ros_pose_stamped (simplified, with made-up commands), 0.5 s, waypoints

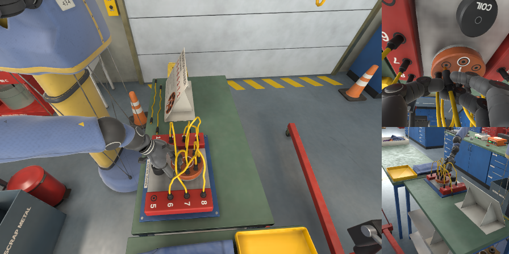R 666 -426 137, 48 19 -85, -31 95 4, 0, tips 0 -13 158, 15 18 163, -15 0 155. Base. Camera 794 -787 808, -13 65 -75, 98 18 -1
pose: {position: {x: 0.6661, y: -0.4260, z: 0.1369}, orientation: {x: -0.148, y: 0.951, z: 0.061, w: 0.263}}
gripper: {position: 0.0000}
thumb: {thumb_x: 0.0000, thumb_y: -0.0128, thumb_z: 0.1582}
index: {index_x: 0.0152, index_y: 0.0175, index_z: 0.1629}
middle: {middle_x: -0.0152, middle_y: -0.0001, middle_z: 0.1553}
base: {forward: 0.0000, left: 0.0000, turn_left: 0.000}

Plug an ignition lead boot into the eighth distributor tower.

pose: {position: {x: 0.6668, y: -0.4250, z: 0.1352}, orientation: {x: -0.150, y: 0.951, z: 0.060, w: 0.264}}
thumb: {thumb_x: 0.0000, thumb_y: 0.0045, thumb_z: 0.1461}
index: {index_x: 0.0152, index_y: -0.0046, index_z: 0.1506}
middle: {middle_x: -0.0152, middle_y: -0.0045, middle_z: 0.1523}
base: {forward: 0.0000, left: 0.0000, turn_left: 0.001}
